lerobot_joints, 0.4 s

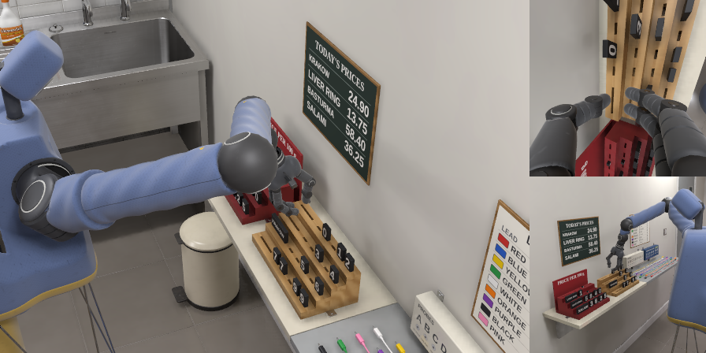R joints 131 45 -126 125 -65 -5 -10, 736 -261 193, 42 -3 -91, -90 8 -42, 22, tips 0 -23 177, 15 21 178, -15 22 179. Torso joints 645. Base. Camera -111 -1680 1449, 38 72 -58, 89 -46 1
{"j1.pos": 131.3, "j2.pos": 44.9, "j3.pos": -126.3, "j4.pos": 125.2, "j5.pos": -65.0, "j6.pos": -4.7, "j7.pos": -10.1, "grip.pos": 15, "thumb_x.pos": 0.0, "thumb_y.pos": -23.2, "thumb_z.pos": 176.7, "index_x.pos": 15.2, "index_y.pos": 21.4, "index_z.pos": 178.3, "middle_x.pos": -15.2, "middle_y.pos": 21.9, "middle_z.pos": 178.5, "t1.pos": 644.7, "forward.pos": 0.0, "left.pos": 0.0, "turn_left.pos": 0.0}

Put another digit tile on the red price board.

{"j1.pos": 132.9, "j2.pos": 55.7, "j3.pos": -128.4, "j4.pos": 124.5, "j5.pos": -66.9, "j6.pos": -5.4, "j7.pos": -21.1, "grip.pos": 14, "thumb_x.pos": 0.0, "thumb_y.pos": -23.4, "thumb_z.pos": 176.8, "index_x.pos": 15.2, "index_y.pos": 21.3, "index_z.pos": 178.3, "middle_x.pos": -15.2, "middle_y.pos": 21.8, "middle_z.pos": 178.6, "t1.pos": 644.6, "forward.pos": 0.0, "left.pos": 0.0, "turn_left.pos": 0.0}
